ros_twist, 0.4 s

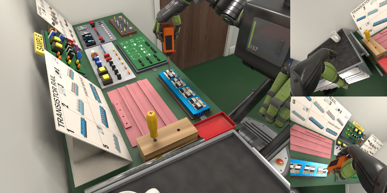R 392 -224 1026, -3 -3 -100, 90 -43 -1, 35, tips 15 21 124, 21 71 126, 5 71 126, -12 71 122, -27 67 109. L 458 288 1124, 0 0 -100, -100 0 0, 96, tips 15 12 123, 21 -106 124, 4 -106 125, -13 -107 122, -28 -104 102. Base. Camera 814 425 1431, -30 -67 -68, -87 49 -10

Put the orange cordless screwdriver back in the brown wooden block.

right_twist: {linear: {x: -0.001, y: 0.001, z: -0.023}, angular: {x: 0.00, y: 0.00, z: 0.00}}
right_gripper: {position: 0.021}
right_thumb: {thumb_x: 0.004, thumb_y: 0.000, thumb_z: 0.002}
right_index: {index_x: 0.000, index_y: 0.000, index_z: 0.000}
right_middle: {middle_x: 0.000, middle_y: 0.000, middle_z: 0.000}
right_ring: {ring_x: 0.000, ring_y: 0.000, ring_z: 0.000}
right_little: {little_x: 0.000, little_y: 0.000, little_z: 0.000}
left_twist: {linear: {x: 0.000, y: 0.001, z: 0.000}, angular: {x: 0.00, y: 0.00, z: 0.00}}
left_gripper: {position: 0.096}
left_thumb: {thumb_x: 0.000, thumb_y: 0.000, thumb_z: 0.000}
left_index: {index_x: 0.000, index_y: 0.000, index_z: 0.000}
left_middle: {middle_x: 0.000, middle_y: 0.000, middle_z: 0.000}
left_ring: {ring_x: 0.000, ring_y: 0.000, ring_z: 0.000}
left_little: {little_x: 0.000, little_y: 0.000, little_z: 0.000}
cmd_vel: {linear: {x: 0.000, y: 0.000}, angular: {z: 0.000}}
